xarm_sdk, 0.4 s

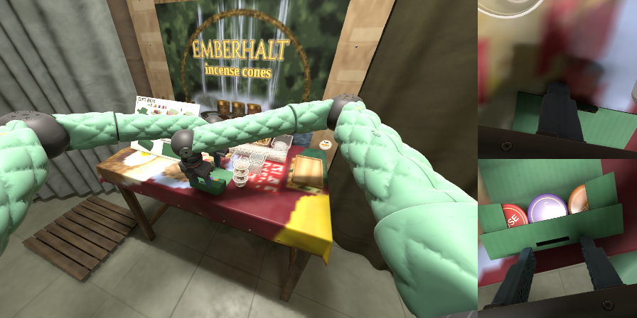R 660 4 54, 18 -14 -97, -60 -80 0, 50. L 822 -75 12, 1 -1 -100, -60 -80 0, 0. Camera 148 -22 512, 80 -19 -57, -23 -97 0
right.set_servo_cartesian([660.3, 4.5, 53.6, -179.9, -13.1, -36.9])
right.set_gripper_position(386)
left.set_servo_cartesian([822.0, -74.6, 12.1, 179.9, -0.6, -37.0])
left.set_gripper_position(0)

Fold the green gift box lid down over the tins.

right.set_servo_cartesian([661.1, 3.1, 45.6, -179.9, -12.9, -37.1])
left.set_servo_cartesian([823.1, -76.3, 17.0, 180.0, 0.1, -37.0])
